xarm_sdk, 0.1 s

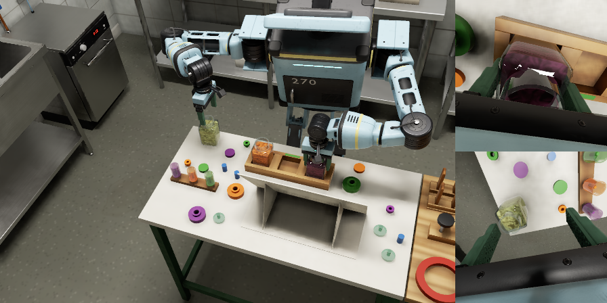R 295 -391 242, 0 0 -100, 99 -13 0, 96. L 349 35 76, 0 0 -100, -13 -99 0, 74. Base. Camera 1456 115 1410, -62 -24 -74, -25 96 -11
right.set_servo_cartesian([294.8, -391.2, 242.1, 179.8, 0.0, 82.4])
right.set_gripper_position(741)
left.set_servo_cartesian([349.3, 35.3, 76.0, -180.0, 0.1, -7.6])
left.set_gripper_position(571)
base.move(0.0, 0.0, 0.0)

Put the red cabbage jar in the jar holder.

right.set_servo_cartesian([294.6, -391.1, 242.1, 179.8, 0.0, 82.4])
left.set_servo_cartesian([348.3, 35.3, 76.0, -180.0, 0.0, -7.6])
left.set_gripper_position(710)
base.move(-0.1, 0.1, 0.0)
